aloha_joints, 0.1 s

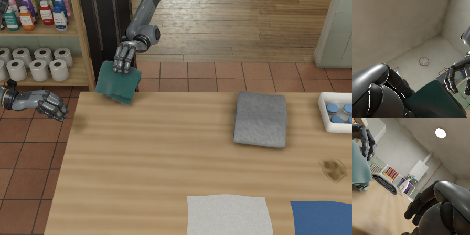R joints 40 26 -27 52 121 -68 -93, 625 -55 917, 9 65 -75, 10 74 66, 22, tips 16 28 124, 25 66 125, 6 66 125, -14 66 121. L joints -35 10 -24 113 -17 19 14, 451 119 957, 80 -30 -51, -48 18 -86, 8, tips 16 -34 123, 24 -57 126, 6 -60 125, -13 -50 121. Torso joints 757. Camera 1507 310 1803, -70 0 -71, 0 100 0
[-0.608, 0.166, -0.420, 1.978, -0.301, 0.325, 0.249, 0.08, 0.016, -0.034, 0.123, 0.024, -0.057, 0.126, 0.006, -0.060, 0.125, -0.013, -0.050, 0.121, 0.703, 0.453, -0.477, 0.910, 2.105, -1.179, -1.628, 0.23, 0.016, 0.028, 0.124, 0.025, 0.066, 0.125, 0.006, 0.066, 0.125, -0.014, 0.066, 0.121, 0.757]

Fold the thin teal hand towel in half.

[-0.583, 0.227, -0.449, 2.108, -0.332, 0.081, 0.319, 0.00, 0.019, -0.060, 0.113, 0.022, -0.038, 0.118, 0.006, -0.050, 0.121, -0.012, -0.047, 0.119, 0.704, 0.453, -0.478, 0.910, 2.105, -1.179, -1.628, 0.23, 0.016, 0.027, 0.124, 0.025, 0.066, 0.125, 0.006, 0.067, 0.125, -0.015, 0.066, 0.121, 0.757]
